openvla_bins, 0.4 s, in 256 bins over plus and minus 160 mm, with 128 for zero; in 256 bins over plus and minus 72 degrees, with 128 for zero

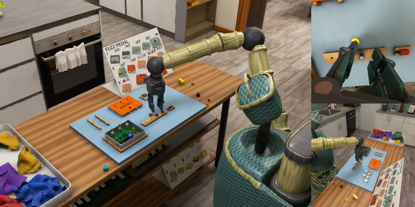R 1 12 1751, 0 83 56, 92 -22 31, 32. Base. Camera 1080, 0 -83 -57

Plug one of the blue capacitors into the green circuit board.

129 143 139 128 128 128 51 128 128 128
